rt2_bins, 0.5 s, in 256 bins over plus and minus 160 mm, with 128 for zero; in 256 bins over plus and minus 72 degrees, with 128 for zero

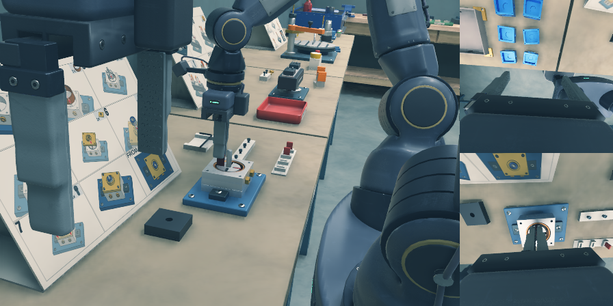R 390 -168 83, 0 1 -100, 1 -100 -1, 3. L 303 385 283, 0 0 -100, 0 -100 0, 110. Base. Camera 167 624 402, 23 -90 -36, -96 -27 7

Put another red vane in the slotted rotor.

0 127 128 120 128 128 128 255 128 128 128 128 128 128 0 128 128 128
